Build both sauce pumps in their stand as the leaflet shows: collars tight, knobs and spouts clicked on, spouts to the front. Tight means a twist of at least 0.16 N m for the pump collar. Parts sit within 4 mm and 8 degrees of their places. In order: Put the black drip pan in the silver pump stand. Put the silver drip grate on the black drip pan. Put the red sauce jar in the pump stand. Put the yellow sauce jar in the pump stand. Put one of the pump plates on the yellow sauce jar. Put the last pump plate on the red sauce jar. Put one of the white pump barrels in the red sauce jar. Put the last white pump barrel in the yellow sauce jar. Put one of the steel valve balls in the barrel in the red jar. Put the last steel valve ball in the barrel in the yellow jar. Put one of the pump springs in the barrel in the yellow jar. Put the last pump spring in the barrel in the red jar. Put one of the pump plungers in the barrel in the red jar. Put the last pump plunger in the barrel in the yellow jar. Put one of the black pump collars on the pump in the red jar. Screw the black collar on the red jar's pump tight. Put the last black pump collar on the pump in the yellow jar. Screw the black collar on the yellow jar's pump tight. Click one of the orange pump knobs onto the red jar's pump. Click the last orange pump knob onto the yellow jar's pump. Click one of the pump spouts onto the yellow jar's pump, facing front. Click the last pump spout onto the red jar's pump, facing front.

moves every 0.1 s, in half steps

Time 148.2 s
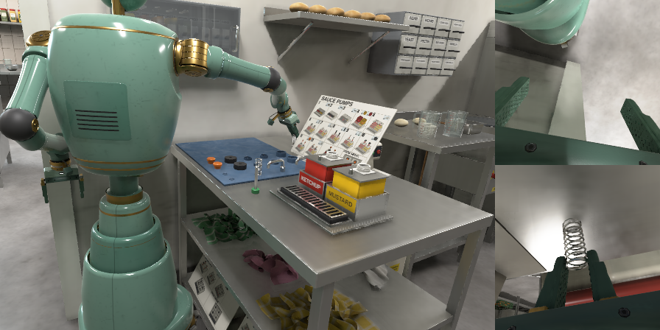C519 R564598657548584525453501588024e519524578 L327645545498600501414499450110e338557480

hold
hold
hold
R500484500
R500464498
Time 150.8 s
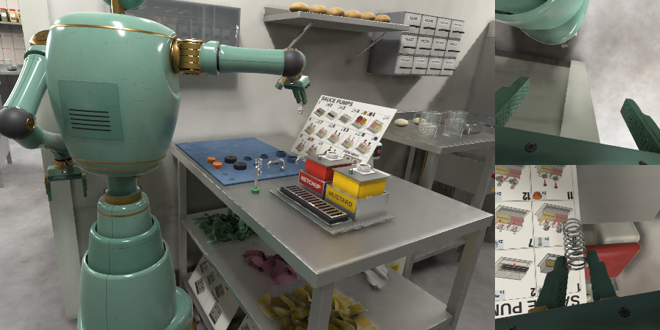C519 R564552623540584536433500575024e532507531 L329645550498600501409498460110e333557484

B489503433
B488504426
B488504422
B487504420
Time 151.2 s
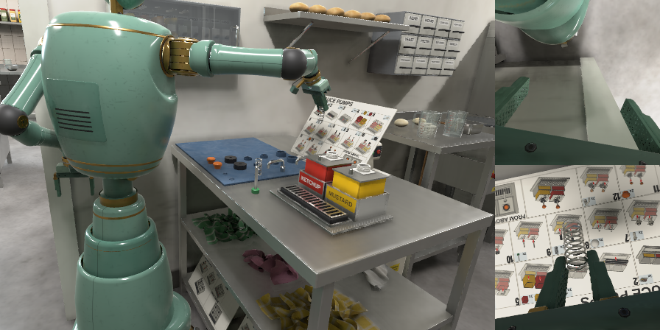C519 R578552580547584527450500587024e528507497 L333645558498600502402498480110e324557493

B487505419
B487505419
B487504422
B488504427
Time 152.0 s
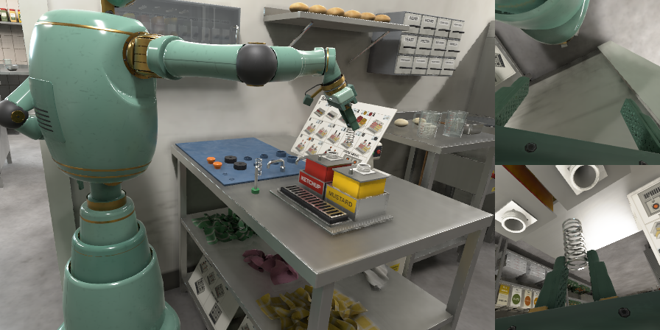C519 R580552493554584506489500599024e500507436 L346645570499600503402499520110e312557514

B496501472
B497500484
hold
hold
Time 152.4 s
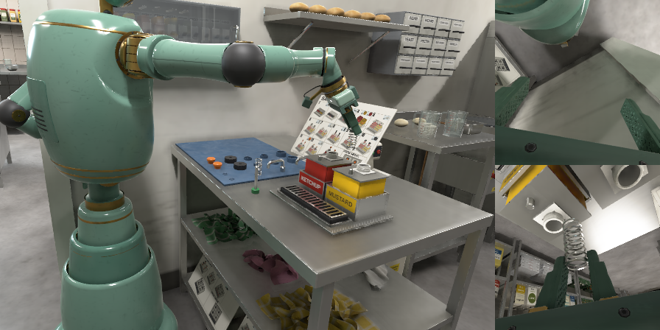C519 R577552481554584503495500600024e495507429 L348645571499600503403499526110e311557517

hold
R508504493500498500500
R515510483500496500500
R526520472500492500500
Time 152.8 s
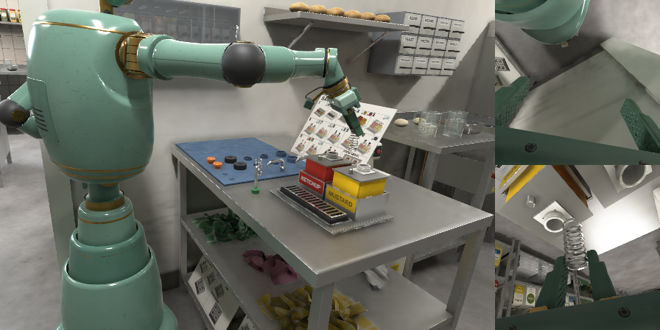C519 R578553480554584504493500600024e495507429 L348645571499600502403499526110e311557517

R534524468500490500500
R532520472500490500500
R523512480500494498500
R509506489
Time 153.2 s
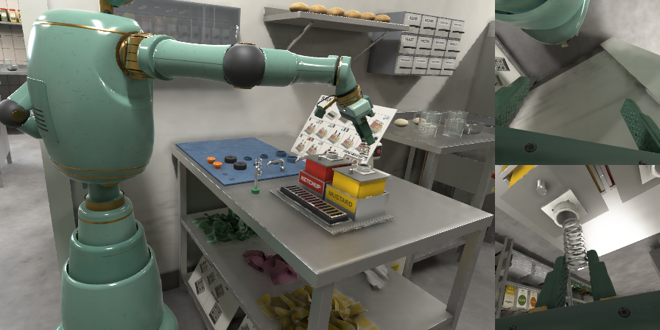C519 R585557474554584507487500599024e495508430 L348645571499600503403499526110e311557517

hold
R500498498
hold
R500500500500498500500
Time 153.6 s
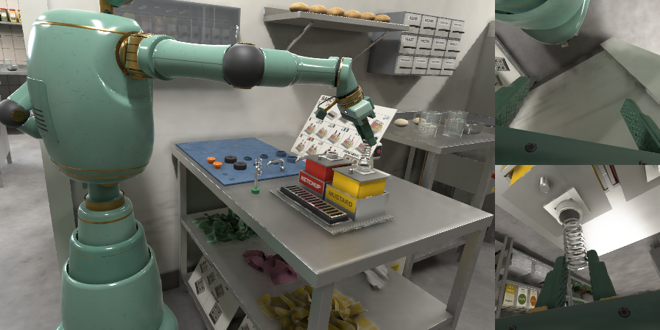C519 R586558473554584507487500599024e495508430 L348645571499600503403499526110e311557517

R498506500
R498512496
R500516496
R500518496
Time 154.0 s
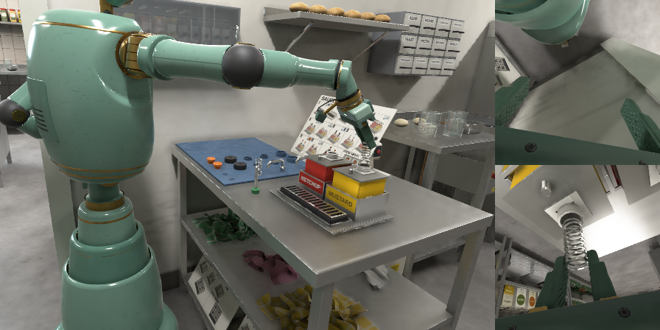C519 R586560473554584508486500599024e495508429 L348645571499600503403499526110e311557517

R498516500
R498512500
hold
hold
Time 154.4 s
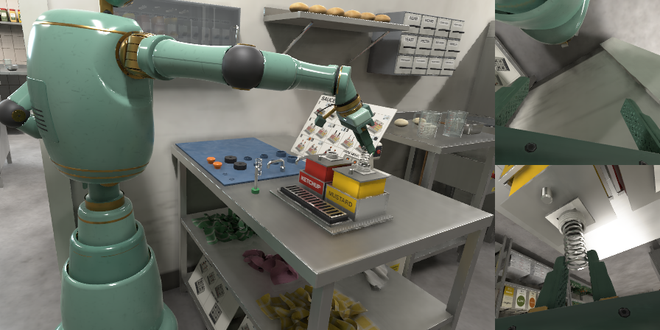C519 R586563473554584508486500599024e495509429 L348645571499600503403499526110e311557517

hold
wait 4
R498504498
R498512498
R498524500
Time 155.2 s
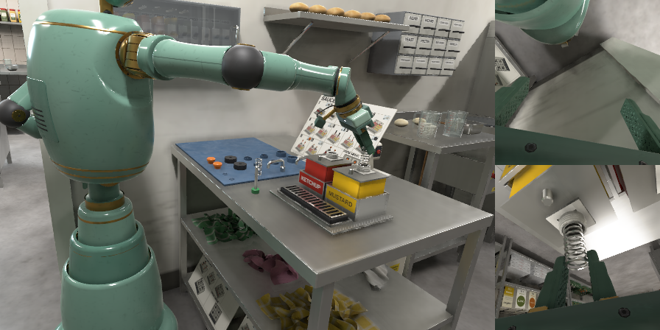C519 R585564473554584508486500599024e495509429 L348645571499600503403499526110e311557517

R498534502
R498534500
R498528500
R498520500
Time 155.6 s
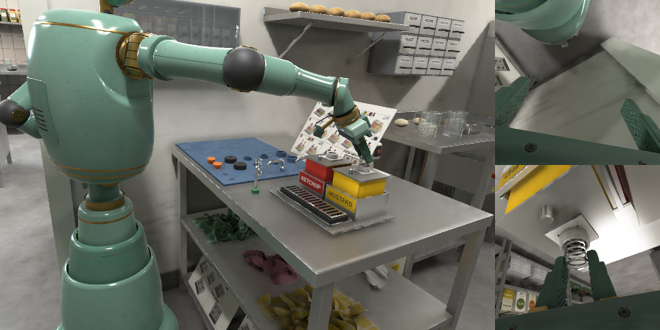C519 R585570473554584508486500599024e495510430 L348645571499600503403499526110e311557517

R498512500
hold
hold
R500500500
hold
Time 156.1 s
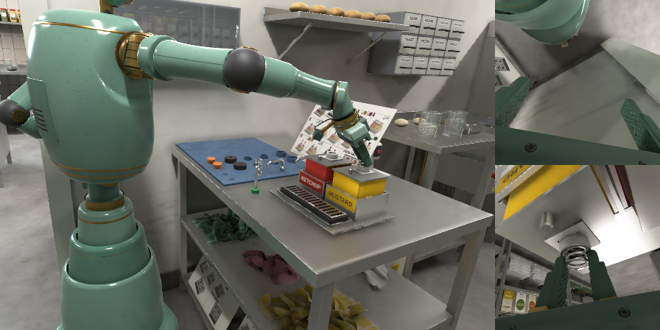C519 R585572473554584508486500599024e496510430 L348645571499600503403499526110e311557517

R500500500500500502514
R500500500500500500511
R500500500500500500500
hold
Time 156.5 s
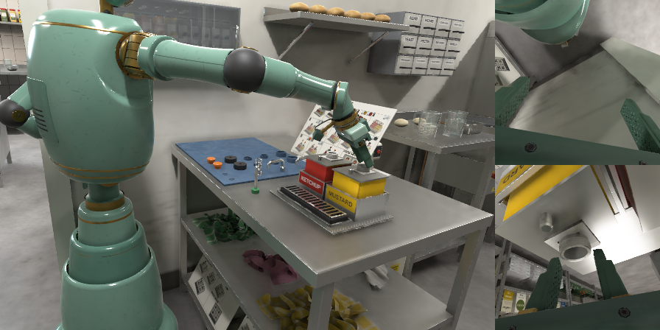C519 R585572473554584508486500599038e496510430 L348645571499600503403499526110e311557517

hold
hold
hold
hold
R498484498
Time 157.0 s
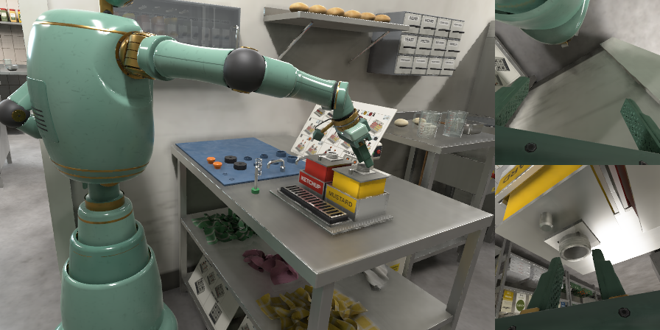C519 R585572473554584508486500599035e496510430 L348645571499600503403499526110e311557517

R496468500
R485452513500498502500
R470448530498496506505
R447472552497494512500
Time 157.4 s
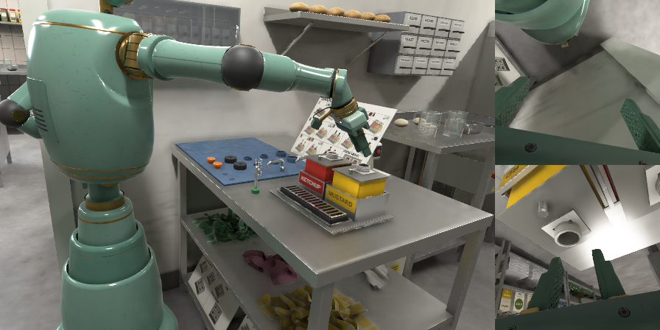C519 R582564476552585508484500599040e495509429 L348645571499600503403499526110e311557517

R427504569497490518500
R415524578495488520500
R413528580495488520500
R413528582495488520500
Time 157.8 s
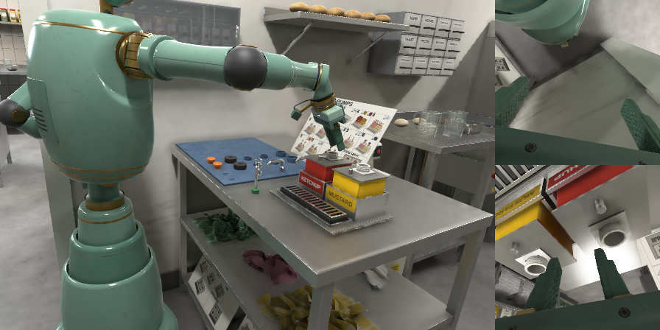C519 R568566489542590509478501598040e496509431 L348645571499600503403498526110e311557517

R413526582495488520505
R415524580493488520500e525502538
R415524580493488520500
R415524580493488520500
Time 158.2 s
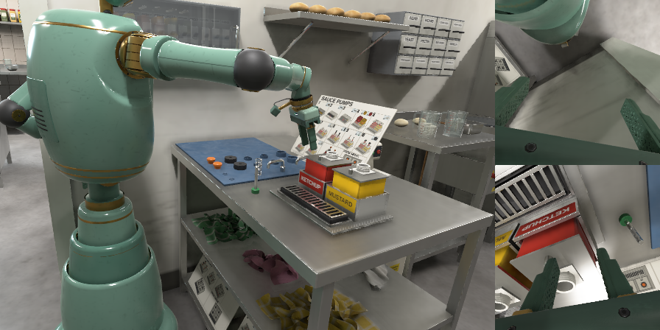C519 R548571507527596508469501595045e501510438 L348645571499600503403499526110e311557517

R411526576493488520500
R409526576493488520500
R409526576493488519500
R411526578493488519505
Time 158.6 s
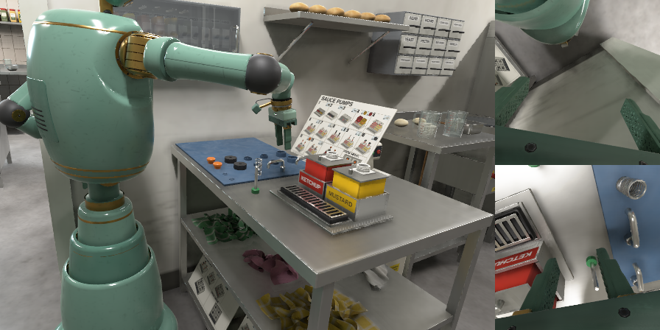C519 R532576521514599505462501592045e506513451 L348645571499600503403499526110e311557517

R415526576493488519503
R426530565493490517500
R441536552493492513500e510512565
R464538533497494508500
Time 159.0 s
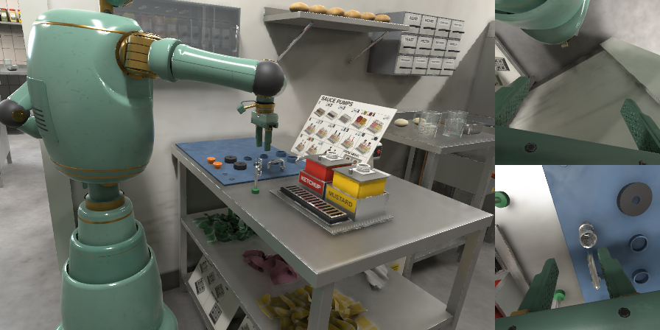C519 R514584537501600499454501589048e509517466 L348645571499600503403499526110e311557517

R485534515
R496520502
R500506500
R500500500
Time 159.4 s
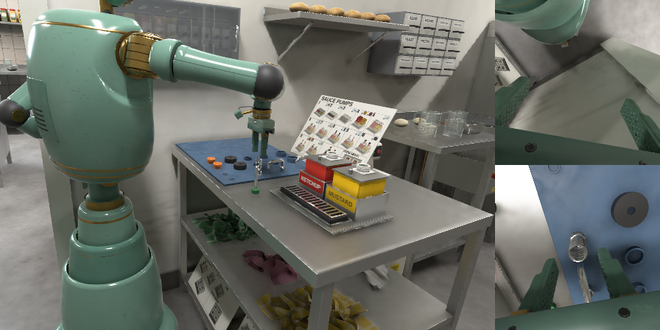C519 R512589539500600499453501588048e510519468 L348645571499600503403499526110e311557517

hold
R500500500
R500508500
R500518498
R500530498
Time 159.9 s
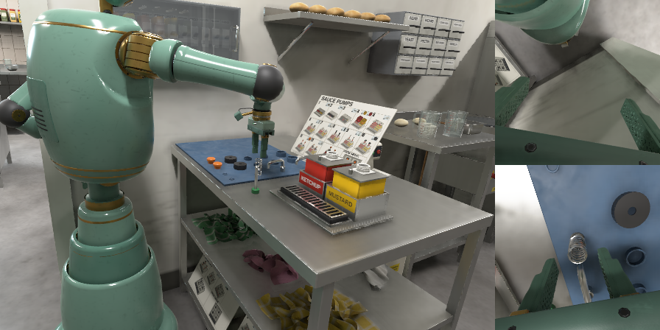C519 R512590539500600499453501588048e509519468 L348645571499600503403499526110e311557517

R500536500
R500532502
R500522500
R500510500
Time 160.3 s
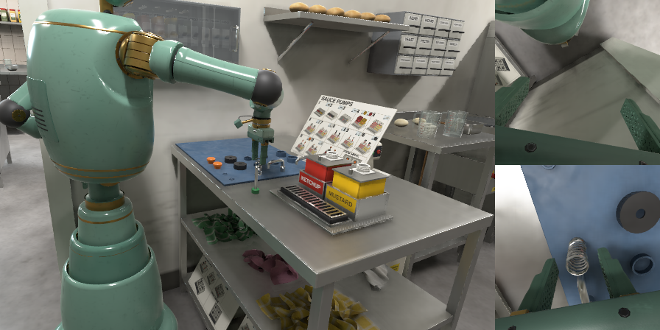C519 R512597539500600499453501588048e509523469 L348645571499600503403499526110e311557517

hold
R500500500
R500500500500500500460
R500500500500500500460
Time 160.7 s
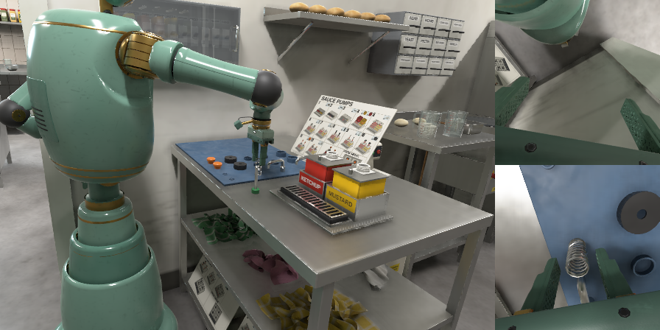C519 R512597539500600499453501588044e509523470 L348645571499600503403499526110e311557517

R500498500500500500460
R500498500500500500490
R500498500500500500490
R500500500500500500490
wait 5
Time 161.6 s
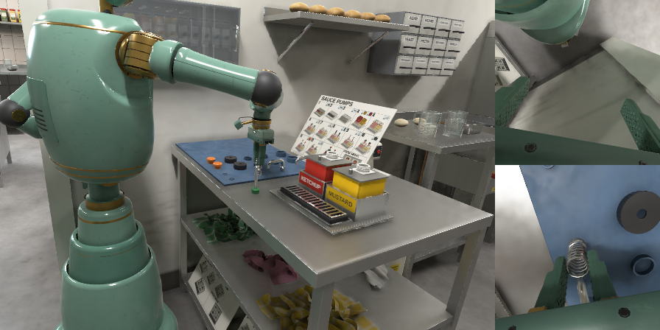C519 R512598539500600499453500588024e509523470 L348645571499600503403499526110e311557517

R498484498
R500468496
R513444487
R531428478
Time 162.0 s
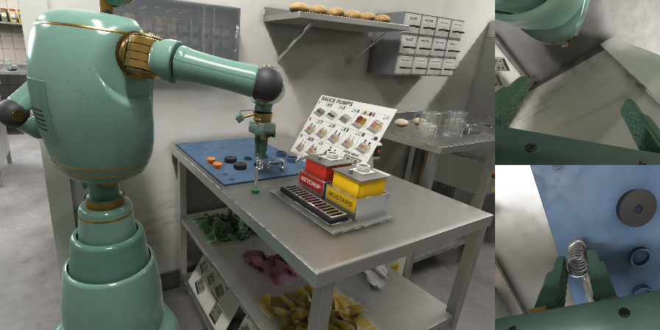C519 R514589537500600500453500588024e509520468 L348645571499600502403499526110e311557517

R554430466
R573442455
R581450446
R580450444
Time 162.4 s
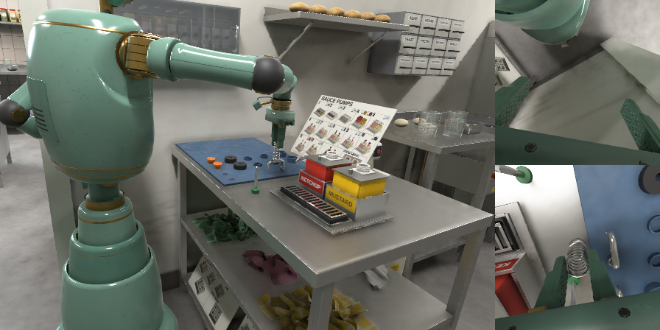C519 R529577528499600500453500588024e509514460 L348645571499600503403499526110e311557517

R582450442
R584450442
R582448442
R580448442
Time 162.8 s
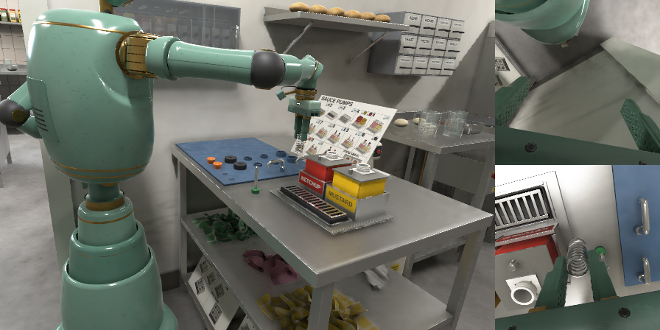C519 R544568517499600500453500588024e508510455 L348645571499600503403499526110e311557517

R582448444
R585450446
R583458448
R573474453
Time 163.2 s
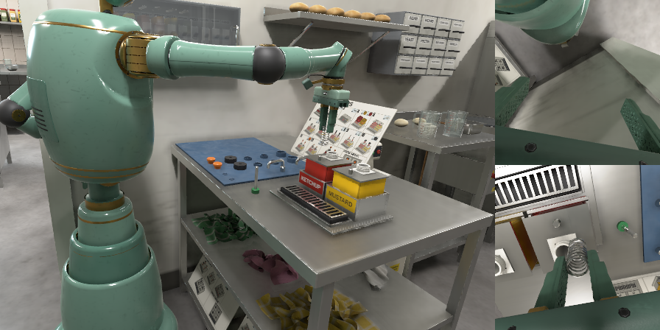C519 R563557504499600500453500588024e508507457 L348645571499600503403499526110e311557517

R546498469
R519518487
R504518498
hold
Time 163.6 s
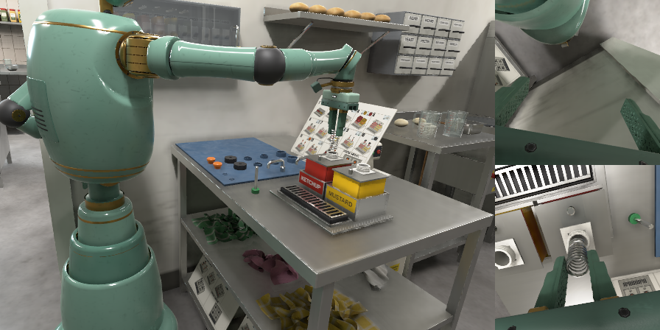C519 R568559501499600499453500588024e509508460 L348645571499600503403499526110e311557517

hold
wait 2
R498506500
R498510502
R498514502
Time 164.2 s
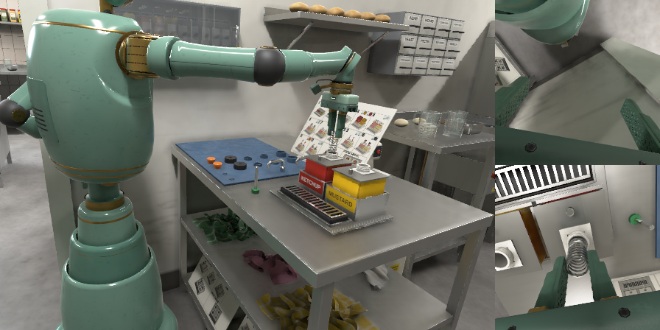C519 R568561502500600499453500588024e509509460 L348645571499600503403499526110e311557517

R500514502
R500512500
R500510500
hold
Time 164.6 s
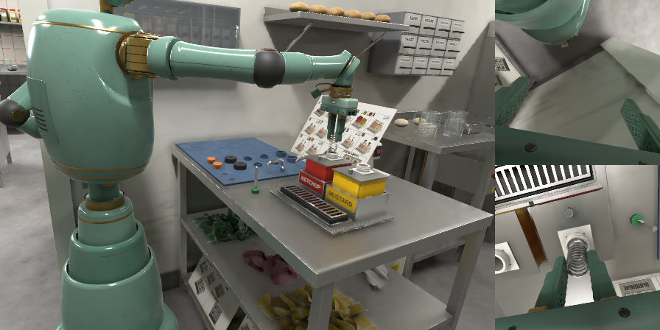C519 R568564502500600499453501588024e509510460 L348645571499600503403499526110e311557517

hold
hold
R500504500
R500512500
R500524502
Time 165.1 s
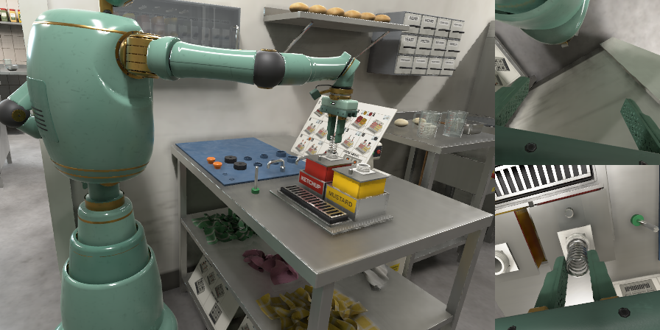C519 R568565502500600499453501588024e509510460 L348645571499600503403499526110e311557517

R500532502
R500532500
R500526500
R500520500
